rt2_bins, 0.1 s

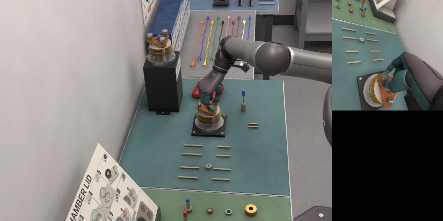R 553 -24 125, 0 0 -100, 62 79 0, 7, tips 12 32 125, 16 62 125, 7 45 69, -10 42 62, -21 41 56. Base. Camera 308 1378 1180, 23 -77 -60, -97 -23 -8

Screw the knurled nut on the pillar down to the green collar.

0 128 128 128 128 128 128 255 128 118 130 126 137 130 128 128 128 128 128 128 128 128 128 128 128 128
